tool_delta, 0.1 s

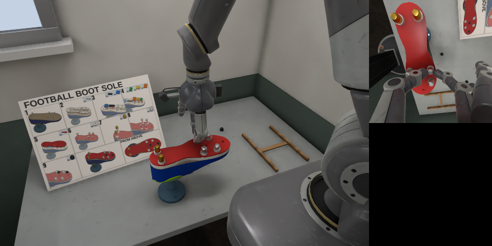R 29 461 582, 0 100 0, -17 0 99, 15, tips 0 -20 175, 30 110 168, 0 18 178, -30 109 168. Base. Camera 656, -1 59 81, 100 2 0

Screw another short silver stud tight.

R501501499500501448499t500500500i500500500m500499500r500500500 B500500500
